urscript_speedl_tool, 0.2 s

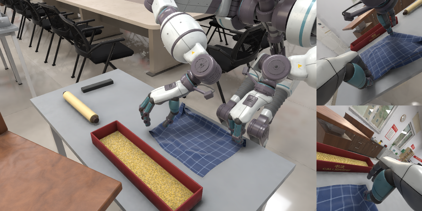R -14 527 703, -24 97 0, -97 -24 -5, 43, tips 22 26 153, 30 89 155, 6 89 154. L 264 556 651, 0 100 0, 76 0 65, 0, tips 19 -49 154, 29 -63 155, 5 -60 154. Base. Camera 1363, -1 55 84, 100 2 0

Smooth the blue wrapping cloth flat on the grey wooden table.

speedl(in_tool([0.021, 0.000, 0.059, 0.00, 0.00, 0.00]), a=5) # right
rq_move(163) # right
set_thumb([0.000, 0.000, 0.000]) # right
set_index([0.000, 0.000, 0.000]) # right
set_middle([0.000, 0.000, 0.000]) # right
speedl(in_tool([0.000, 0.000, 0.000, 0.00, 0.00, 0.00]), a=5) # left
rq_move(255) # left
set_thumb([0.000, 0.000, 0.000]) # left
set_index([0.000, 0.000, 0.000]) # left
set_middle([0.000, 0.000, 0.000]) # left
set_base([0.000, 0.000, 0.00])
